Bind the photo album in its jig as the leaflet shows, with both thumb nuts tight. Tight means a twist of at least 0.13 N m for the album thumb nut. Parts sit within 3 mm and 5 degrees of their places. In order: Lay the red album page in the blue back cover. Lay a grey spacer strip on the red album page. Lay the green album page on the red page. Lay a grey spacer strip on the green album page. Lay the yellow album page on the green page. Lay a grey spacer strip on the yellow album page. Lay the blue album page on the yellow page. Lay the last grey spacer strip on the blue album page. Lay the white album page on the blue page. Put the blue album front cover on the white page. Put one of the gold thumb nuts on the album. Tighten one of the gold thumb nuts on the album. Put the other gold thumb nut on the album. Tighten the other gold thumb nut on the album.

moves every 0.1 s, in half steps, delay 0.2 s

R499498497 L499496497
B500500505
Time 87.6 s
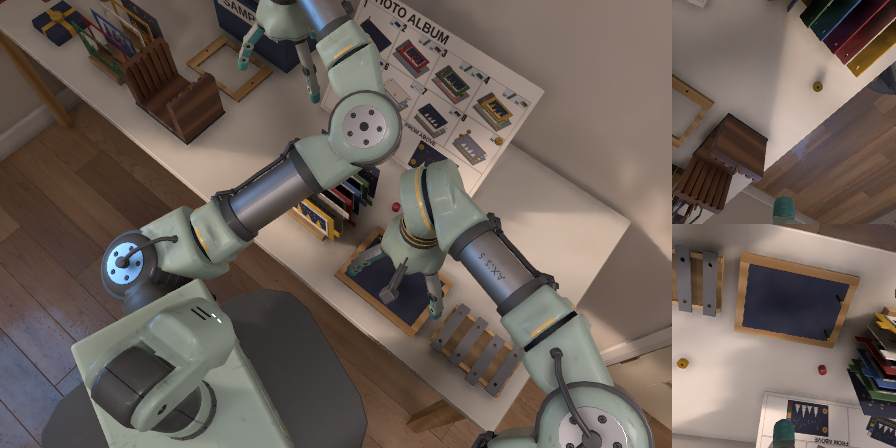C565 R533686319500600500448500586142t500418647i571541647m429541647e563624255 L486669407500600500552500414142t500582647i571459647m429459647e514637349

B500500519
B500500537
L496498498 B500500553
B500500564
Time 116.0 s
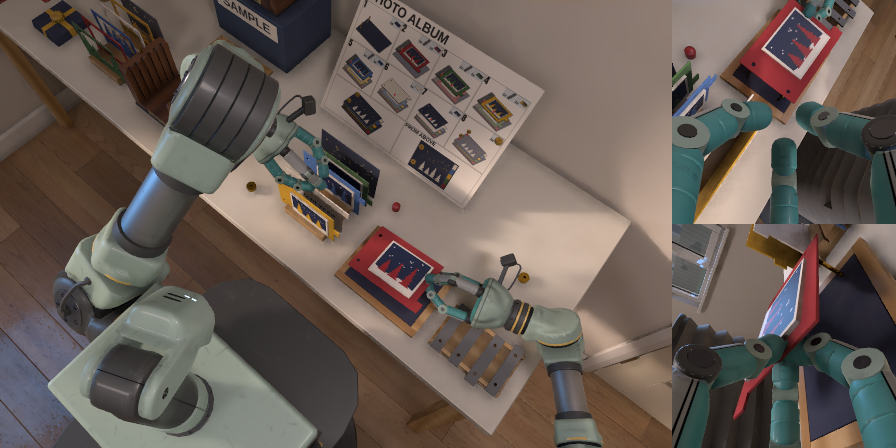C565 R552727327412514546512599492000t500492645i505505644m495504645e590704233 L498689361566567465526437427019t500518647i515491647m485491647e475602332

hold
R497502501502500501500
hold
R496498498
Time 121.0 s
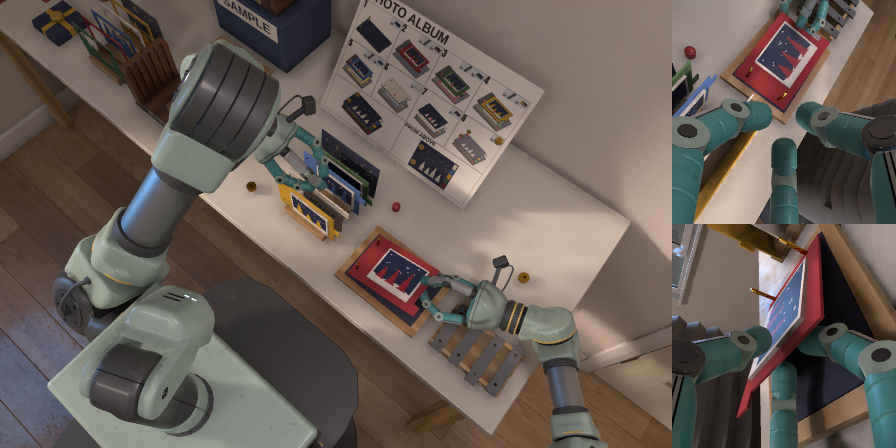C565 R552736328414525544521597485019t500482647i515509647m485509646e591703235 L498689361566567465526437427019t500518647i515491647m485491647e475602332

R512506487484500481500t500499500
R516500483484500481500
R521492480484500481500
R518488482487500484500
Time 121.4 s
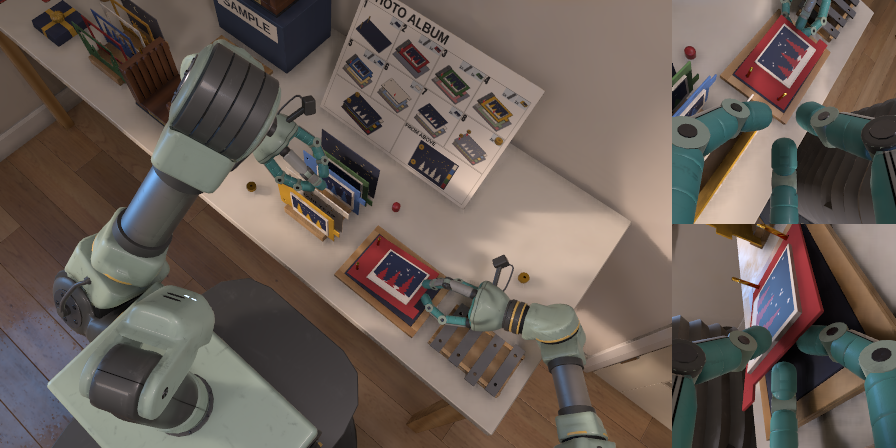C565 R554738326417537541530593477020t500482647i516509647m485509646e592698234 L498689361566567465526437427019t500518647i515491647m485491647e475602332

R512490487491500490500
hold
hold
hold
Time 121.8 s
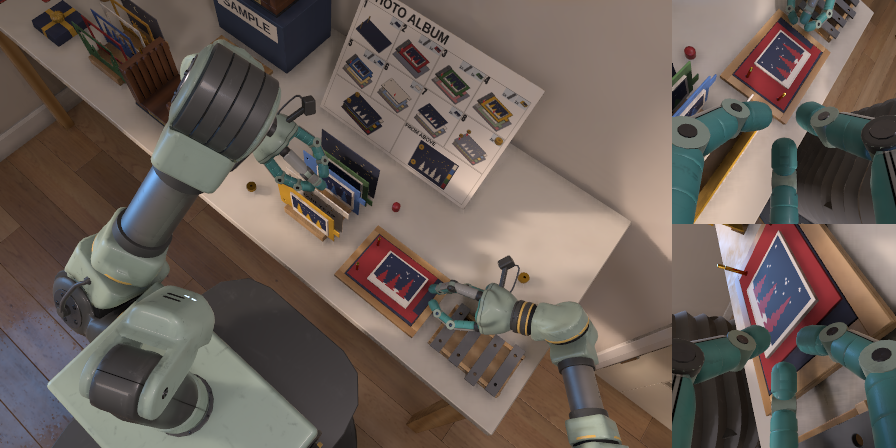C565 R557737323420545539537589472020t500481647i516509647m485509646e593694233 L498689360566567465526437427019t500518647i515491647m485491647e475602332

R500490496494502489500t500496500i504502500m496502500
R503482493486504477500t500488500i511506500m489506500
R505476487481506466500t500489500i510506500
R505476487478506463500
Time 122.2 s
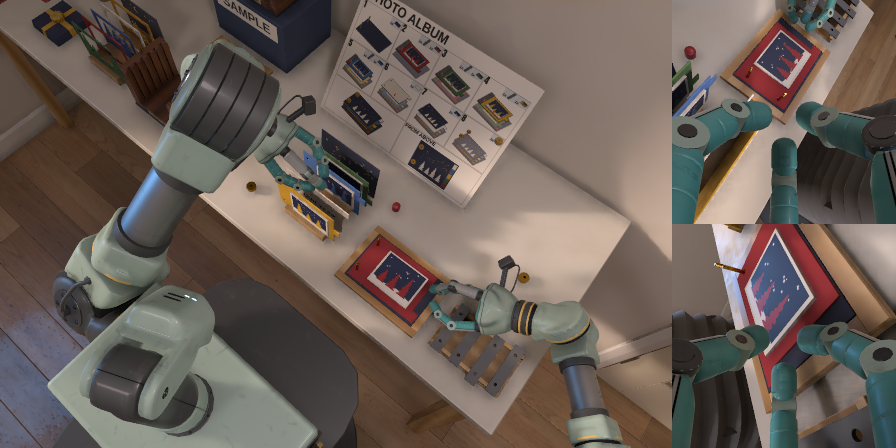C565 R558736323422550538540586469028t500477647i519511647m482511646e594692232 L498689361566567465526437427019t500518647i515491647m485491647e475602332

R506478485478506463500e510436502
R504478484478506463500
R504480484478506463500
R503482482478506463500
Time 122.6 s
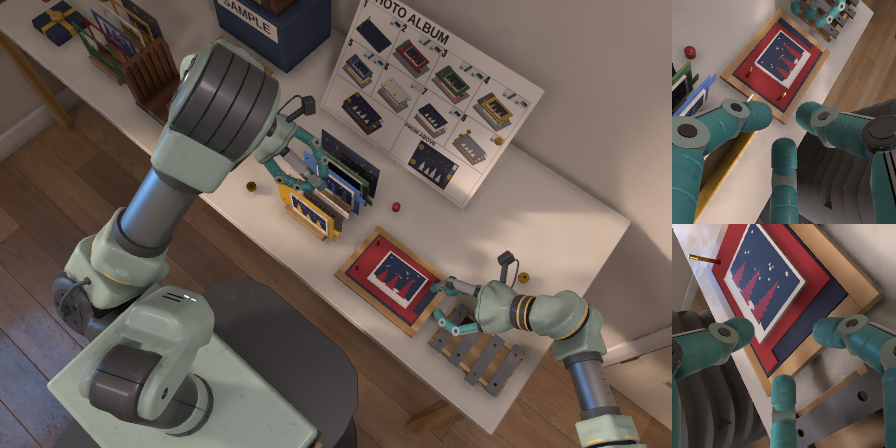C565 R559734320436569533555572458044t500470647i526515647m474515647e595682231 L498689360566567465526437427019t500518647i515491647m485491647e475602332

R503486482478506463500
R502486484478506463500
R502488484478506463500
R501490483478506463500
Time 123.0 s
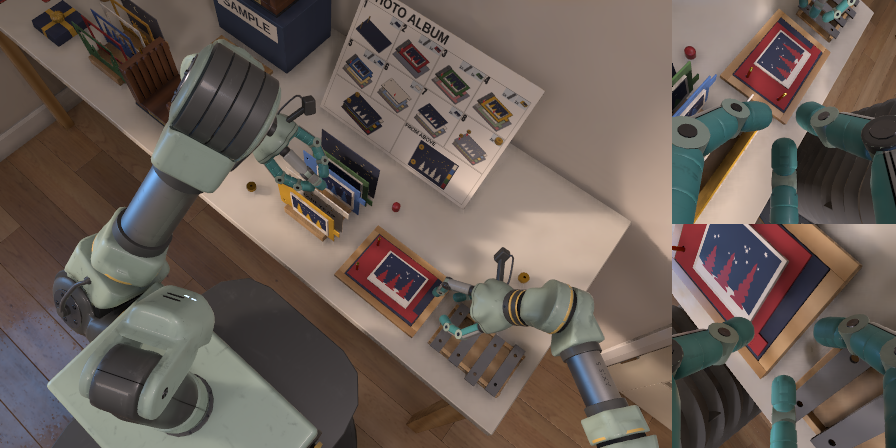C565 R561732317452584526567554448044t500470647i526515647m474515647e596673233 L498689360566567465526437427019t500518647i515491647m485491647e475602332

R501494483478506463500
R499494482478506463500
R499496482478504463500
R501498481478506463500
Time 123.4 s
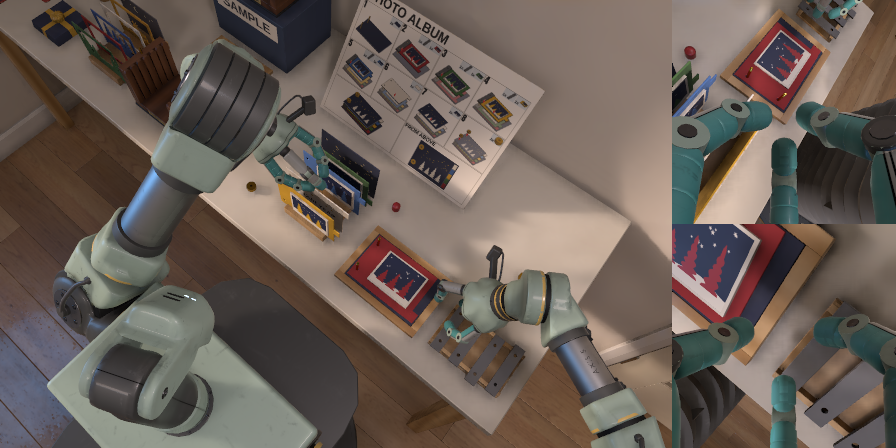C565 R562731314472594516574533441044t500470647i526515647m474515647e596666237 L498689361566567465526437427019t500518647i515491647m485491647e475602332

R501500481478506463500
R499502480478506465500
R499504480484504472500
R499504480489502480500
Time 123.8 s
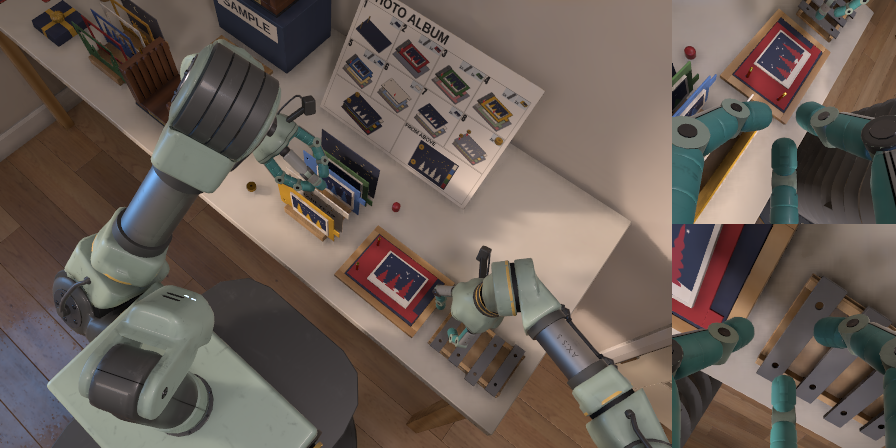C565 R563732311492600505576510435044t500470647i526515647m474515647e595660244 L498689361566567465526437427019t500518647i515491647m485491647e475602332

R500502485
hold
hold
hold
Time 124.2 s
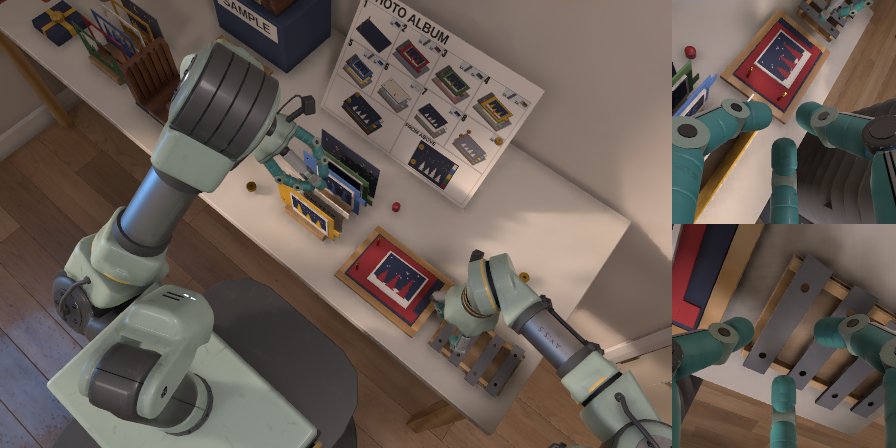C565 R564733308500600500576500435044t500470647i526515647m474515647e594657247 L497689361566567465526437427019t500518647i515491647m485491647e475602332

R498498499
hold
hold
hold
R498500499
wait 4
